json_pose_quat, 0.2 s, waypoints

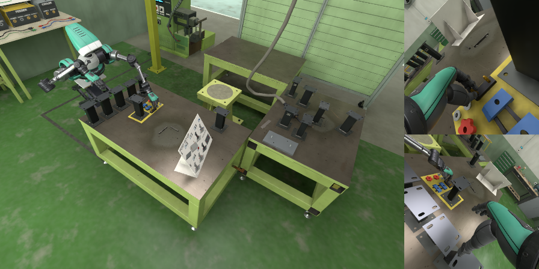R 502 -210 332, 0 0 -100, 94 34 0, 96, tips 15 -12 123, 21 106 124, 4 106 125, -13 107 122, -28 104 102. L 789 126 43, 13 -3 -99, -97 18 -14, 0, tips 15 -40 124, 24 -54 126, 6 -55 125, -10 -40 60, -21 -40 54. Base. Camera 2065 -1026 1414, -36 59 -72, 82 56 6
{"right": {"position": [0.502, -0.210, 0.332], "rotation": [0.000, 0.573, 0.820, -0.001], "gripper": 0.096, "thumb": [0.015, -0.012, 0.123], "index": [0.021, 0.106, 0.124], "middle": [0.004, 0.106, 0.125], "ring": [-0.013, 0.107, 0.122], "little": [-0.028, 0.104, 0.102]}, "left": {"position": [0.789, 0.126, 0.043], "rotation": [0.042, -0.637, 0.768, -0.053], "gripper": 0.000, "thumb": [0.015, -0.040, 0.124], "index": [0.024, -0.054, 0.126], "middle": [0.006, -0.055, 0.125], "ring": [-0.010, -0.040, 0.060], "little": [-0.021, -0.040, 0.054]}, "base": [0.000, 0.000, 0.000]}

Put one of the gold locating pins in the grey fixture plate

{"right": {"position": [0.502, -0.210, 0.333], "rotation": [0.004, 0.573, 0.820, 0.002]}, "left": {"position": [0.788, 0.128, 0.078], "rotation": [0.043, -0.638, 0.767, -0.051], "thumb": [0.016, -0.050, 0.122], "index": [0.023, -0.049, 0.124], "middle": [0.006, -0.051, 0.124], "ring": [-0.010, -0.041, 0.057], "little": [-0.021, -0.040, 0.053]}}
